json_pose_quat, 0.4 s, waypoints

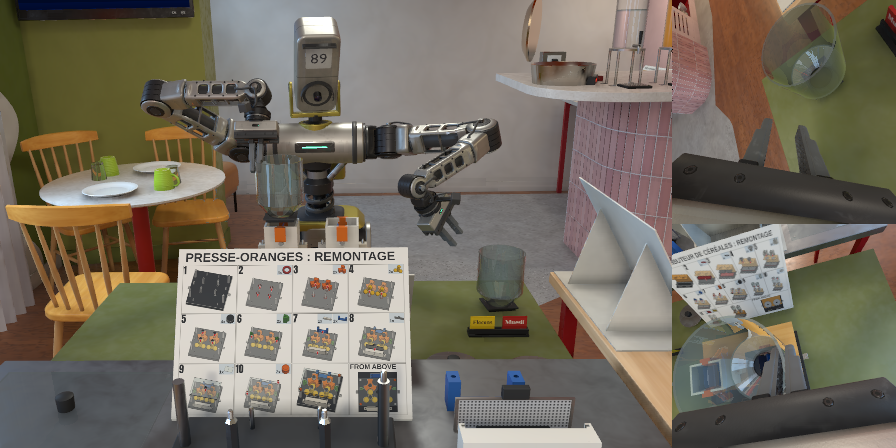R 364 -137 404, 53 -1 -85, -1 -100 0, 5. L 312 389 192, -28 59 -76, 64 -47 -60, 31. Base. Camera 1909 116 762, -95 -3 -31, -3 100 -2
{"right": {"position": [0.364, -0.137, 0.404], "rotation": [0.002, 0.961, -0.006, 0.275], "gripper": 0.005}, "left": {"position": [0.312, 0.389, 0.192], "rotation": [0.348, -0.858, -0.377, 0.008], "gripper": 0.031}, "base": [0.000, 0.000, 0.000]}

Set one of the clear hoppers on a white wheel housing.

{"right": {"position": [0.364, -0.137, 0.405], "rotation": [0.001, 0.961, -0.006, 0.275], "gripper": 0.000}, "left": {"position": [0.340, 0.431, 0.198], "rotation": [0.268, -0.941, -0.189, -0.087]}}
